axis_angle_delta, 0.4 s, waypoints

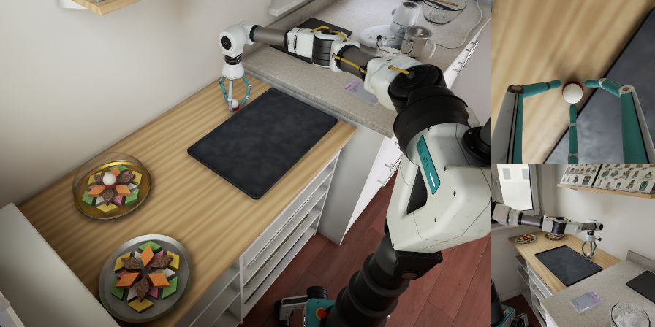R 498 -702 20, 0 0 -100, -82 58 0, 60, tips 0 -36 199, 31 18 200, -32 18 199. Base. Camera 343 427 915, 6 -67 -74, -100 -10 0

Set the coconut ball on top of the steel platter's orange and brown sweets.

position: 0.0 0.0 0.0; gripper: 4.9; thumb: 0.0 0.5 0.0; index: -0.5 -0.3 0.0; middle: 0.4 -0.2 0.0
base: 0.0 0.0 0.0
